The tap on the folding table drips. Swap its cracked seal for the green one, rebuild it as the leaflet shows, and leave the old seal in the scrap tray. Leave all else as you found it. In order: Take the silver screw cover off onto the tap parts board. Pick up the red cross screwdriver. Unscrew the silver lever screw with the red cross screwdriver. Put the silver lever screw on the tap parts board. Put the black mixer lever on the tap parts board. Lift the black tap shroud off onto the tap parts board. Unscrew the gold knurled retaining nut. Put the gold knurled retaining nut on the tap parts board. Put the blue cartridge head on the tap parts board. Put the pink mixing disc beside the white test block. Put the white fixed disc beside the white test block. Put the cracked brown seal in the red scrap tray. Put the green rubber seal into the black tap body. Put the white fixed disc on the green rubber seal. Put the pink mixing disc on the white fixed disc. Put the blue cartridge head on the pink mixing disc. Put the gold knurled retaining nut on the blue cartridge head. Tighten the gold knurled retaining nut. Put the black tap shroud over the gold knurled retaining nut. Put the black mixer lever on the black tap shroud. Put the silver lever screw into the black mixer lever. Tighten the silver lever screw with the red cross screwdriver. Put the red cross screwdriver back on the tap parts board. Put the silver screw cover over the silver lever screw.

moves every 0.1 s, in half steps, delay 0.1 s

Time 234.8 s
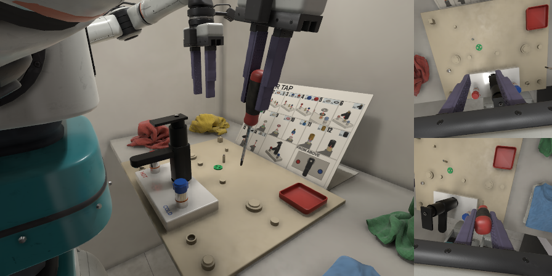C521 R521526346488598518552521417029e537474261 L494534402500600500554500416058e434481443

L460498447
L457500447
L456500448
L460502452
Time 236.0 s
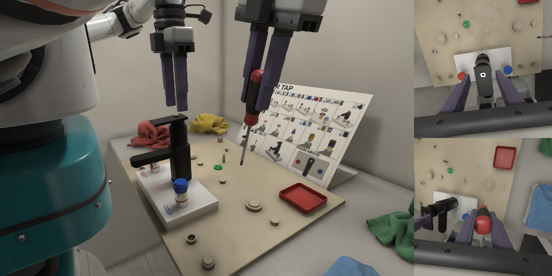C521 R521526346488598518552521417029e537473261 L479538382499600500554500416058e435480442

hold
L500502500
L500506500501500499500
L499514499
L499518499503500497500e497500500
L499520501
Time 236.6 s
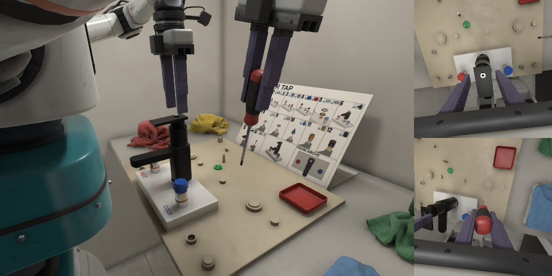C521 R521526346488598518552521417029e537473261 L479539382500600500554500416058e435480442

L499518501502502496500
L500518500
L501518499503500497500
L501514499
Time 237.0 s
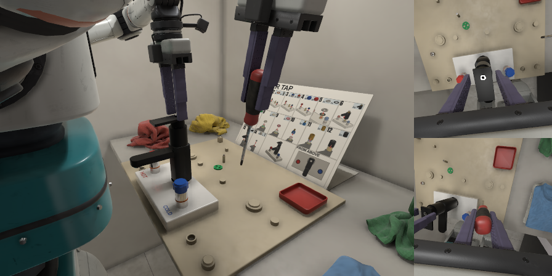C521 R521526346488598518552521417029e537474261 L478544382503600502553500415058e435482443

L501510499
hold
hold
hold
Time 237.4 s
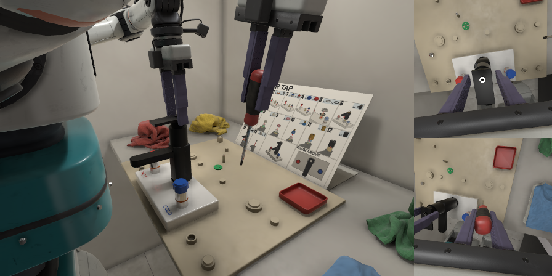C521 R521526346488598518552521417029e537474261 L479546382503600503553501415058e435482442

L500500500500500497460
L500500500500500497460
L500500500500500500460
hold
hold
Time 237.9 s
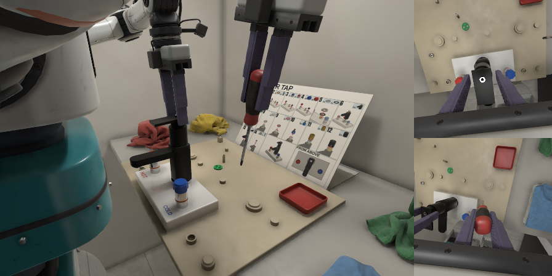C521 R521526346488598518552521417029e537474261 L479546382504600503553500415058e435482443

L500500500500500500460
hold
hold
hold
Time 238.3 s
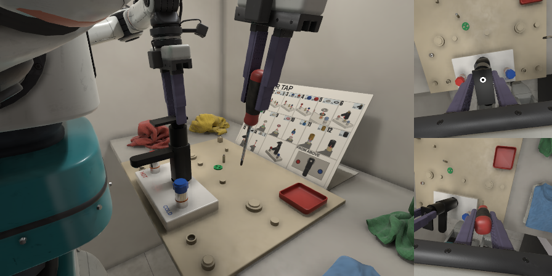C521 R521526346488598518552521417029e537474261 L479546382504600503553500415041e435482443

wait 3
L500498500
L500498500499500501500
L500498500497500503500
L500498500498500504500
hold
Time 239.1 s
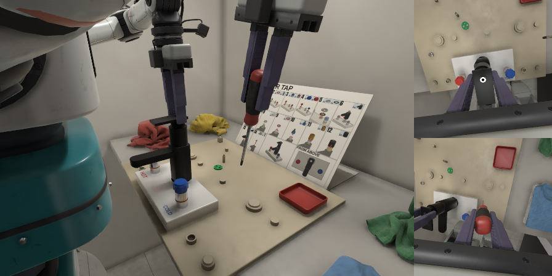C521 R521526346488598518552521417029e537474261 L479546382503600502553500415041e435483443

L500498500499498501500
L500498500497498503500
L500498500
L500496500500500503500
